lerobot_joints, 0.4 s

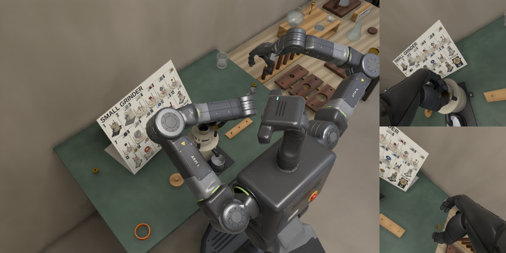R joints 146 77 -108 122 -88 82 -139, 407 -322 1091, 0 0 -100, 100 8 0, 60, tips 15 9 125, 24 84 126, 6 84 126, -10 41 66, -21 39 60. L joints 126 4 -98 117 85 -95 127, 364 -47 992, 1 0 -100, -96 -29 -1, 12, tips 15 -33 124, 24 -60 125, 7 -61 125, -10 -40 66, -21 -39 60. Torso joints 230. Base. Camera -160 529 2078, 44 -37 -82, -65 -76 -1
{"right_j1.pos": 145.8, "right_j2.pos": 76.7, "right_j3.pos": -107.5, "right_j4.pos": 121.7, "right_j5.pos": -88.1, "right_j6.pos": 82.4, "right_j7.pos": -139.4, "right_grip.pos": 63, "right_thumb_x.pos": 15.0, "right_thumb_y.pos": 8.8, "right_thumb_z.pos": 124.8, "right_index_x.pos": 23.6, "right_index_y.pos": 84.0, "right_index_z.pos": 125.7, "right_middle_x.pos": 6.2, "right_middle_y.pos": 84.0, "right_middle_z.pos": 125.7, "right_ring_x.pos": -9.7, "right_ring_y.pos": 40.5, "right_ring_z.pos": 66.2, "right_little_x.pos": -21.1, "right_little_y.pos": 38.8, "right_little_z.pos": 59.8, "left_j1.pos": 125.8, "left_j2.pos": 4.2, "left_j3.pos": -97.6, "left_j4.pos": 116.6, "left_j5.pos": 84.9, "left_j6.pos": -94.7, "left_j7.pos": 127.1, "left_grip.pos": 13, "left_thumb_x.pos": 15.2, "left_thumb_y.pos": -33.3, "left_thumb_z.pos": 124.3, "left_index_x.pos": 23.6, "left_index_y.pos": -60.0, "left_index_z.pos": 125.0, "left_middle_x.pos": 6.5, "left_middle_y.pos": -61.4, "left_middle_z.pos": 125.4, "left_ring_x.pos": -9.7, "left_ring_y.pos": -39.9, "left_ring_z.pos": 65.9, "left_little_x.pos": -21.0, "left_little_y.pos": -39.3, "left_little_z.pos": 59.6, "t1.pos": 230.0, "forward.pos": 0.0, "left.pos": 0.0, "turn_left.pos": 0.0}

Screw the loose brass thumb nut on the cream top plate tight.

{"right_j1.pos": 145.7, "right_j2.pos": 76.7, "right_j3.pos": -107.5, "right_j4.pos": 121.6, "right_j5.pos": -88.1, "right_j6.pos": 82.4, "right_j7.pos": -139.6, "right_grip.pos": 63, "right_thumb_x.pos": 15.1, "right_thumb_y.pos": 8.9, "right_thumb_z.pos": 124.8, "right_index_x.pos": 23.6, "right_index_y.pos": 84.2, "right_index_z.pos": 125.7, "right_middle_x.pos": 6.1, "right_middle_y.pos": 84.1, "right_middle_z.pos": 125.7, "right_ring_x.pos": -9.7, "right_ring_y.pos": 40.6, "right_ring_z.pos": 65.5, "right_little_x.pos": -20.9, "right_little_y.pos": 38.7, "right_little_z.pos": 59.8, "left_j1.pos": 117.7, "left_j2.pos": 22.7, "left_j3.pos": -94.6, "left_j4.pos": 125.4, "left_j5.pos": 73.9, "left_j6.pos": -66.8, "left_j7.pos": 71.8, "left_grip.pos": 13, "left_thumb_x.pos": 15.2, "left_thumb_y.pos": -32.9, "left_thumb_z.pos": 124.3, "left_index_x.pos": 23.6, "left_index_y.pos": -60.1, "left_index_z.pos": 125.0, "left_middle_x.pos": 6.8, "left_middle_y.pos": -60.7, "left_middle_z.pos": 125.7, "left_ring_x.pos": -9.7, "left_ring_y.pos": -39.9, "left_ring_z.pos": 66.6, "left_little_x.pos": -20.8, "left_little_y.pos": -39.3, "left_little_z.pos": 59.7, "t1.pos": 229.6, "forward.pos": 0.1, "left.pos": 0.1, "turn_left.pos": 0.0}
